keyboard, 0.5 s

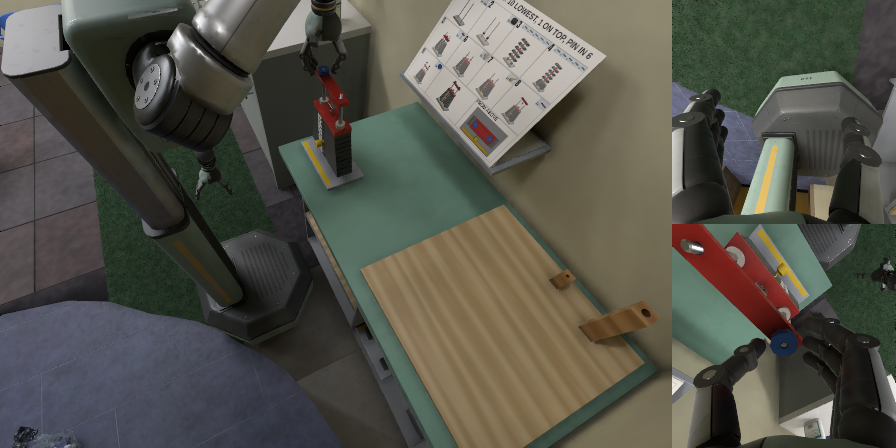R -25 547 835, -2 100 0, -99 -2 17, 40, tips 0 -30 145, 23 28 146, 0 28 147, -23 28 147. L -550 1231 892, -10 98 -18, 97 13 18, 126, tips 0 76 145, 23 -74 147, 0 -74 147, -23 -74 147. Base. Camera 1701, 2 86 51, 100 -2 0

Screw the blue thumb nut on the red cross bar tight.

R> f2 s1 q49 x10 thumb 0 5 0 index 0 -5 0 middle 0 -5 0 ring 0 -5 0
